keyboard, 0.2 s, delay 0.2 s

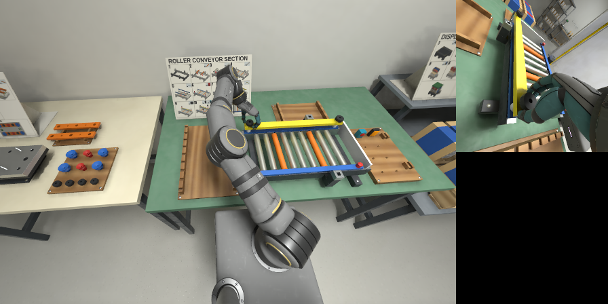R 95 528 517, 1 100 -1, 85 -1 -53, 36, tips 13 15 105, 20 64 105, 5 64 105. Base. Camera 1465, 0 82 57, 100 0 0

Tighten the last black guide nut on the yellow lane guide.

> r1 q23
